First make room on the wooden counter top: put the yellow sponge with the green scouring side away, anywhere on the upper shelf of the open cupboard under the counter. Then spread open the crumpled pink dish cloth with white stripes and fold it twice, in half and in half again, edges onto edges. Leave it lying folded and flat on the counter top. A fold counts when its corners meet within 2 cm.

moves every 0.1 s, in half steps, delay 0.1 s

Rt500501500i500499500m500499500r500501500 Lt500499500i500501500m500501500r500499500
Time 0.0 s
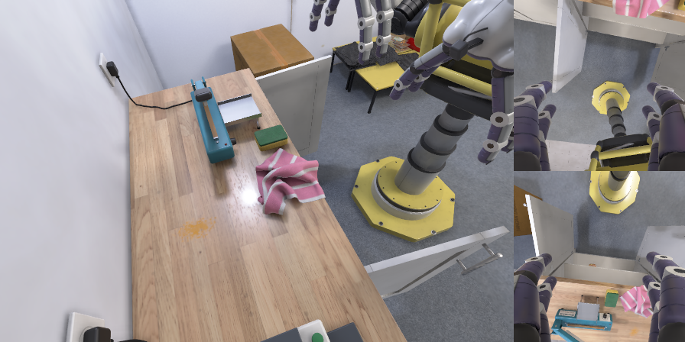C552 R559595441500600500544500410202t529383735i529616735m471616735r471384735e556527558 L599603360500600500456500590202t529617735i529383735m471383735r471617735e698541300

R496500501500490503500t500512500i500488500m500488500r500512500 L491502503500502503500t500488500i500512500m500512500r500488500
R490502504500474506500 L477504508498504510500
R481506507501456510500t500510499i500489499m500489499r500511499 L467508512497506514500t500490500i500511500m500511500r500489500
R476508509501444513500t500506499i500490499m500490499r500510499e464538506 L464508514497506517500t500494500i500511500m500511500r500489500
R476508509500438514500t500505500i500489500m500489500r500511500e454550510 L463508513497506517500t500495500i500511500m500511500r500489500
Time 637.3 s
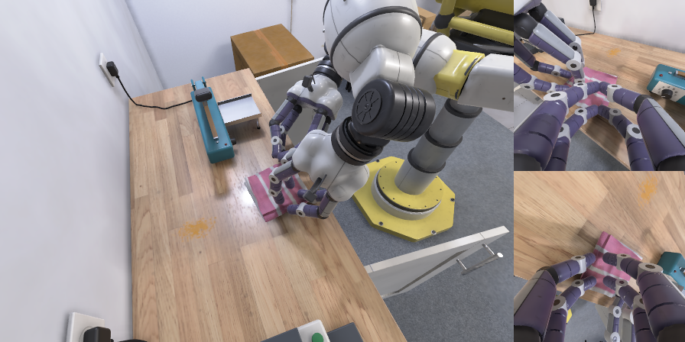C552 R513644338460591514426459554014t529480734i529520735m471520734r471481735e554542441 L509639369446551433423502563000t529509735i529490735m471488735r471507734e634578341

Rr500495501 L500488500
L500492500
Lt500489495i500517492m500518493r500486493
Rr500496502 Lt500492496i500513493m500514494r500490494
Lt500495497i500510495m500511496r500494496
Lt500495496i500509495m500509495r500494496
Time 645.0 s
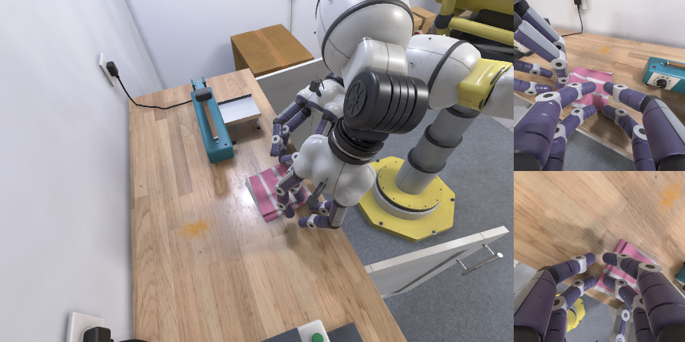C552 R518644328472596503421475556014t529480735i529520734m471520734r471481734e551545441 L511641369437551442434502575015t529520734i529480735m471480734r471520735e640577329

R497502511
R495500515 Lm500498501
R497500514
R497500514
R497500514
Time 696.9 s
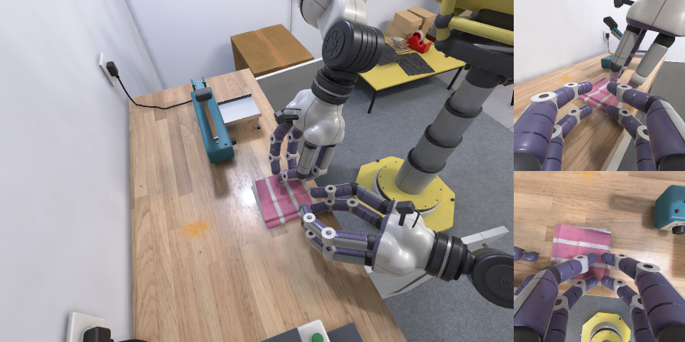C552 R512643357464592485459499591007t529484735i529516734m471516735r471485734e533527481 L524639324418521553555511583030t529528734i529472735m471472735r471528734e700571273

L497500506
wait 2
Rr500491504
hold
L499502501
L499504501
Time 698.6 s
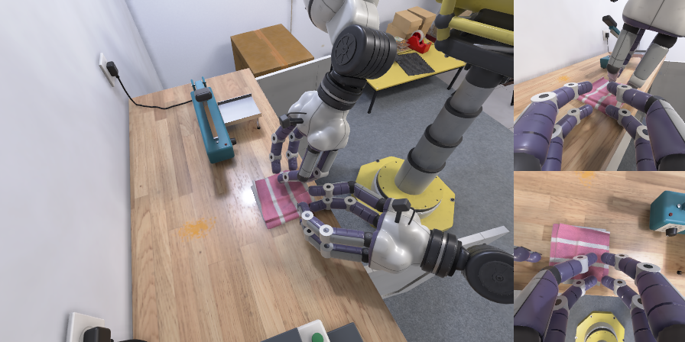C552 R512642357461592493460490591007t529484735i529516734m471516735r471482736e537526475 L523640326418520553555510583030t529528734i529472735m471472735r471527734e699573273

R496508507
R496508507r500497501
R496508507r500499501
Re504494499 L500506500r500502501
Rr500501500
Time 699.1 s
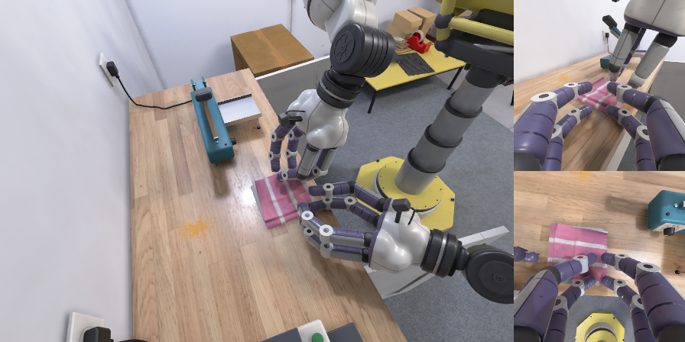C552 R511642359461592492460491591007t529484735i529516734m471516735r471480736e536526476 L523640326418521553555510583030t529528734i529472735m471472735r471527735e699573273

R499508501r500501500
Rr500501500
Rr500501500
Rr500501500
hold
Rr500501500 Lr500503500
R497504503
Rr500502500
Rr500502499
R499502501 L500506500
hold
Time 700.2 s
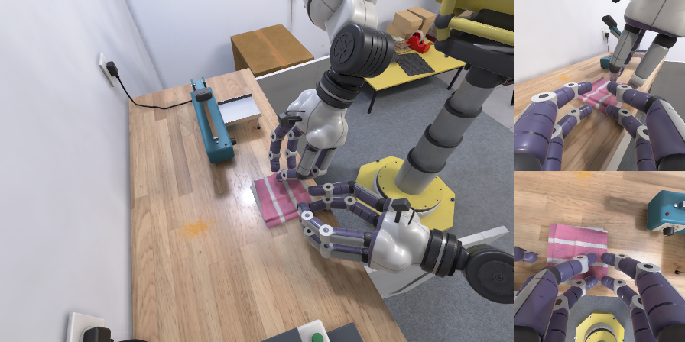C552 R511643359460592492460490591007t529484735i529516734m471516735r471484735e537525476 L523640326418520553555510583030t529528734i529472735m471472735r471528734e699573273

Lr500502501
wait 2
R499502501
R498502504
R497502506
R497502506 Lr500502501
R498502504
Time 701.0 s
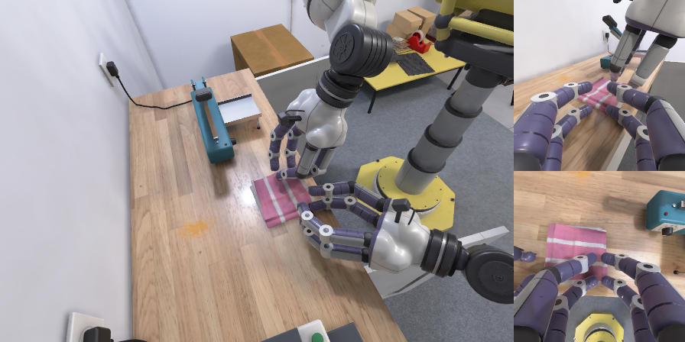C552 R511643360460591493460490591007t529484735i529516734m471516735r471484734e537525476 L523640326418520553555510583030t529528734i529472735m471472735r471528734e699573273

R498502504
hold
hold
hold
R499502501501500501500
R498502504504500502500
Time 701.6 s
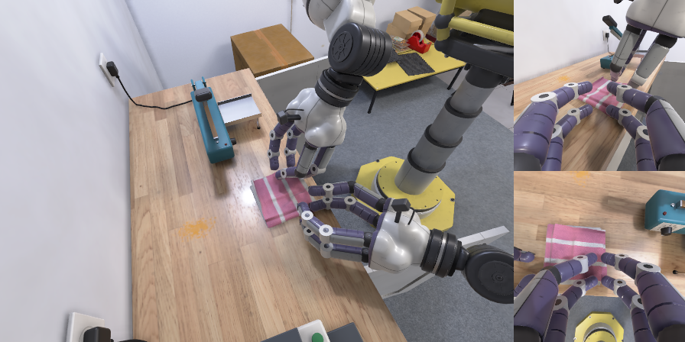C552 R511643360460591493460490591007t529484735i529516734m471516735r471484734e536525477 L523640326418520553555510583030t529528734i529472735m471472735r471528735e699573273

R498502504506500503500r500501500
R497502503506502503500
R498502504 Lr500501500
R497504506
R497502506
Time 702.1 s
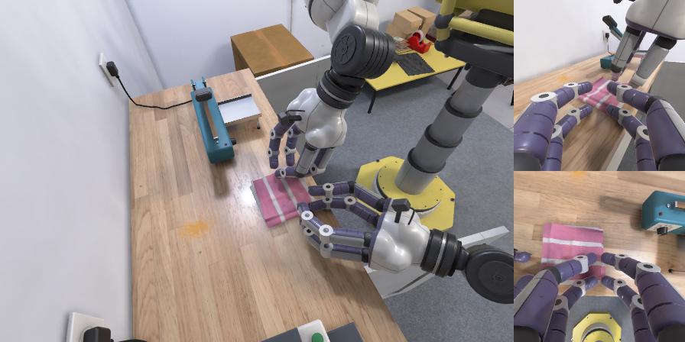C552 R510643361459591496462487591007t529484735i529516734m471516735r471483735e538524475 L523640326418520553555510583030t529528734i529472735m471472735r471529735e699573273

R497504506 Lr500500501
Rr500502500 Lr500499500
hold
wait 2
R500492500 L500502500
R497482500500498500500 L500496500
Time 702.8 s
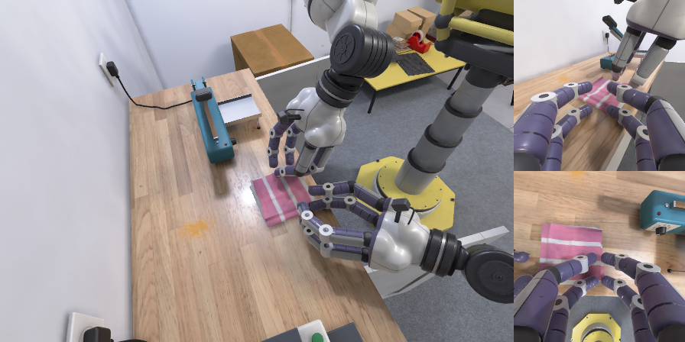C552 R510643362459591496462487591007t529484735i529516734m471516735r471485734e537524476 L523640326418520553555510583030t529528734i529472735m471472735r471528735e699573273

R493474498499496499500 L501488501497498500500
R486470500496494496500r500499500 L503478506496496498500
R469464499490486490500 L504464513493488496500
R453462500486476485500 L509454522490478493500
R453468503489474486500 L512460533492472491500
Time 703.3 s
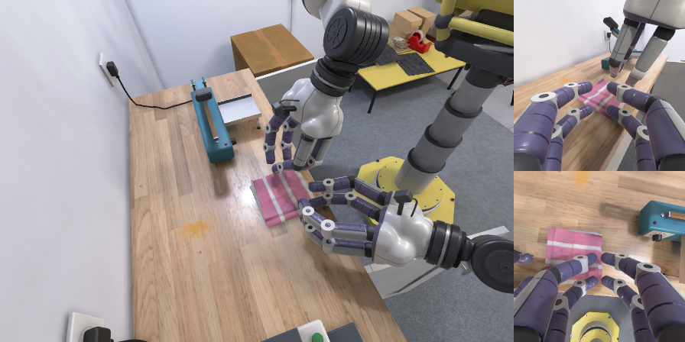C552 R507636362462592491456491589007t529484735i529516734m471516735r471484735e535523482 L524636327416523549552512585030t529528734i529472735m471472735r471528735e702569272

R462476503492476488500 L516472543493470490500
R473484498495478494500 L517488544493470490500e530604485
R479490504497480500500 L517492544492470491500e509612497
R481490504499480501500 L514492547492468494500e483600511
R481490504499480501500 L511492547493466496500e460578521
